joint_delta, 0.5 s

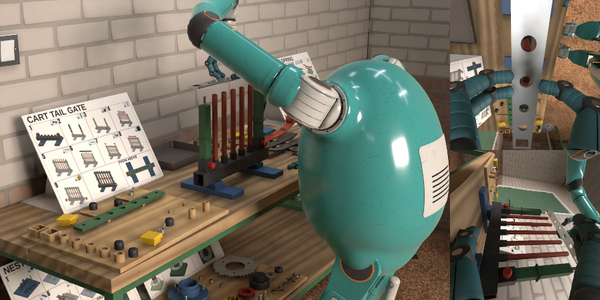R joints 69 80 -124 116 45 70 -10, 287 -174 961, 23 95 21, -23 -16 96, 126, tips 0 -75 146, 12 74 147, -12 74 147. L joints 123 38 -77 78 -63 99 -110, 441 3 1185, 0 0 -100, -100 -2 0, 31, tips 0 26 130, 12 -22 132, -12 -22 131. Torso joints 482. Base. Camera -721 1568 1523, 58 -77 -28, -80 -60 -1

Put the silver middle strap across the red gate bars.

R498498500498501501500500t500500500i500500500m500500500 L506453489462500486504485t500490495i500509496m500509496 T501
